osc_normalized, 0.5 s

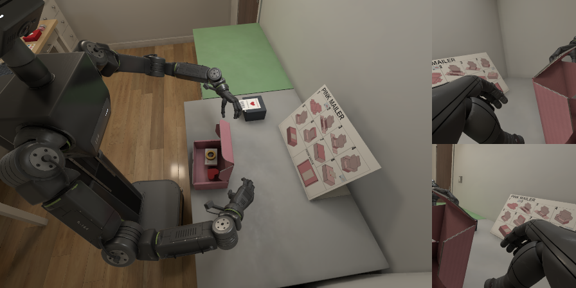R 577 -172 166, -6 67 -74, 80 48 36, 50, tips 13 8 105, 17 71 106, 3 71 105, -10 71 102, -23 73 92. L 578 173 167, -7 -67 -74, -80 48 -37, 50, tips 13 -7 105, 17 -70 105, 4 -71 105, -11 -72 102, -23 -73 91. Base. Camera 503 -453 867, 1 56 -83, 100 -5 -3

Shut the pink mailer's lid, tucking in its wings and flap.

[-0.005, -0.001, 0.006, 0.006, 0.001, 0.004, -0.25, 0.000, 0.000, 0.000, 0.000, 0.000, 0.000, 0.000, 0.000, 0.000, 0.000, 0.000, 0.000, 0.000, 0.000, 0.000, -0.001, -0.005, -0.001, -0.006, -0.007, -0.013, -0.26, 0.000, 0.000, 0.000, 0.000, 0.000, 0.000, 0.000, 0.000, 0.000, 0.000, 0.000, 0.000, 0.000, 0.000, 0.000, 0.000, 0.000, 0.000]
